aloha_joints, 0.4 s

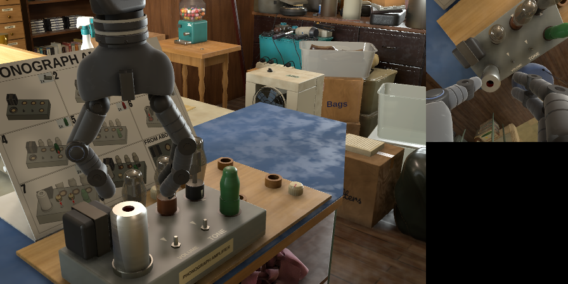R joints 122 5 -112 103 -67 28 -41, 662 139 178, -2 -3 -100, -68 -73 4, 54, tips 0 -39 177, 15 38 178, -15 38 178. Torso joints 629. Camera 244 540 458, 55 -75 -37, -80 -60 0
[2.130, 0.092, -1.947, 1.795, -1.169, 0.490, -0.710, 0.36, 0.000, -0.039, 0.177, 0.015, 0.038, 0.178, -0.015, 0.038, 0.178, 0.629]

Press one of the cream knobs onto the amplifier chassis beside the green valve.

[2.157, 0.239, -1.994, 1.928, -1.155, 0.459, -0.784, 0.36, 0.000, -0.039, 0.177, 0.015, 0.038, 0.178, -0.015, 0.039, 0.178, 0.628]
